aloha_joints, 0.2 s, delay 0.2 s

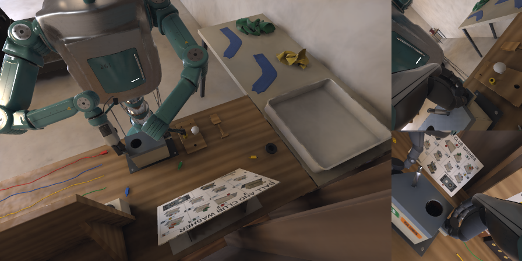R joints 62 38 -77 128 29 -90 76, 419 -102 170, 0 0 -100, 99 11 0, 22, tips 13 28 124, 24 65 125, 6 65 124. L joints 86 12 -96 68 111 -106 -135, 419 98 170, 0 0 -100, 97 -23 0, 22, tips 15 -27 124, 25 -65 125, 6 -64 125. Torso joints 368. Base. Camera 852 53 863, -47 21 -86, 40 92 0
[1.499, 0.206, -1.677, 1.191, 1.934, -1.855, -2.348, 0.23, 0.015, -0.027, 0.124, 0.025, -0.065, 0.125, 0.006, -0.064, 0.125, 1.082, 0.657, -1.349, 2.231, 0.498, -1.575, 1.325, 0.23, 0.013, 0.028, 0.124, 0.024, 0.065, 0.125, 0.006, 0.065, 0.124, 0.368, 0.000, 0.000, 0.000]

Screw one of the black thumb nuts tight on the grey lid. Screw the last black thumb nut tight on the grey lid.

[1.498, 0.206, -1.676, 1.187, 1.932, -1.857, -2.352, 0.07, 0.016, -0.045, 0.119, 0.023, -0.056, 0.122, 0.005, -0.054, 0.121, 1.083, 0.655, -1.350, 2.227, 0.498, -1.574, 1.324, 0.08, 0.020, 0.046, 0.119, 0.023, 0.058, 0.123, 0.005, 0.059, 0.122, 0.368, 0.000, 0.000, 0.000]
